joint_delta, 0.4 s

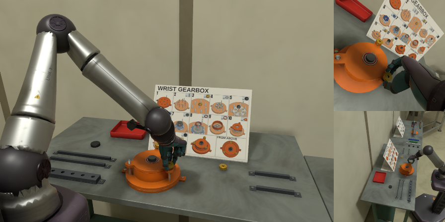R joints -10 43 -61 121 -79 -52 69, 437 -214 91, 0 0 -100, 100 -10 0, 27, tips 15 26 124, 23 68 125, 6 67 125, -10 43 56, -22 41 51. Torso joints 717. Base. Camera -298 -445 586, 89 29 -36, 30 -95 -1

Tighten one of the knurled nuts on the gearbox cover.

R643561560332289228236504t500499500i500502500m500502500r500499502l500499503 T499 B500500500
